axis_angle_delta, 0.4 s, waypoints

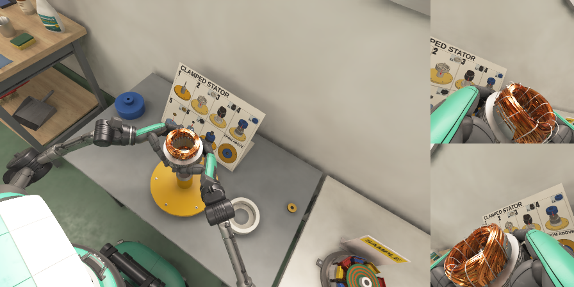R 482 -8 284, 2 94 -34, 100 -1 2, 96, tips 3 -12 121, 20 113 120, 4 112 123, -15 104 122, -28 102 103. L 482 19 289, 2 -93 -36, -100 -1 -3, 96, tips 2 12 121, 18 -112 121, 2 -111 124, -14 -107 120, -28 -102 104. Base. Camera 202 -225 932, 48 21 -85, 54 -84 10

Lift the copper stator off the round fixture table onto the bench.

right position: -2.7 6.8 3.2; rotation: 0.14 -0.90 0.42 0.9; gripper: 9.5; thumb: 1.2 4.6 0.2; index: 0.0 -2.9 0.7; middle: 0.0 -1.9 0.2; ring: 0.3 -0.6 0.1; little: 0.0 0.0 0.0
left position: -3.2 5.3 3.0; rotation: -0.27 -0.57 -0.77 1.3; gripper: 9.4; thumb: 1.2 -4.6 0.2; index: 0.3 3.0 0.7; middle: 0.2 1.9 0.2; ring: 0.1 1.0 0.2; little: 0.0 0.0 0.0
base: 0.0 0.0 0.0
